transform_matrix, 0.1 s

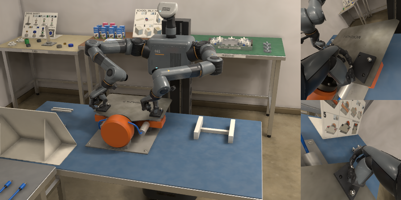R 574 -301 118, -1 -1 -100, 42 -91 0, 3, tips 16 31 108, 25 55 110, 6 45 63, -14 43 56. L 573 8 122, 0 0 -100, 49 87 0, 3, tips 17 -31 107, 25 -58 109, 6 -45 64, -13 -42 57. Base. Camera 2228 514 990, -87 -27 -41, -28 96 -3
right matrix: 0.908 0.418 -0.015 0.574 0.418 -0.908 -0.007 -0.301 -0.016 0.000 -1.000 0.118; gripper: 0.003; thumb: 0.016 0.031 0.108; index: 0.025 0.055 0.110; middle: 0.006 0.045 0.063; ring: -0.014 0.043 0.056
left matrix: -0.870 0.492 0.004 0.573 0.492 0.870 0.000 0.008 -0.003 0.002 -1.000 0.122; gripper: 0.003; thumb: 0.017 -0.031 0.107; index: 0.025 -0.058 0.109; middle: 0.006 -0.045 0.064; ring: -0.013 -0.042 0.057
base: 0.000 0.000 0.000

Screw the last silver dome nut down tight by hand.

right matrix: 0.728 0.685 -0.010 0.574 0.685 -0.728 -0.011 -0.304 -0.014 0.001 -1.000 0.122; gripper: 0.008; thumb: 0.016 0.027 0.107; index: 0.025 0.060 0.110
left matrix: -0.993 0.118 0.009 0.574 0.118 0.993 0.003 0.010 -0.009 0.004 -1.000 0.123; gripper: 0.007; thumb: 0.017 -0.029 0.107; index: 0.025 -0.061 0.109; middle: 0.006 -0.045 0.063; ring: -0.014 -0.042 0.057
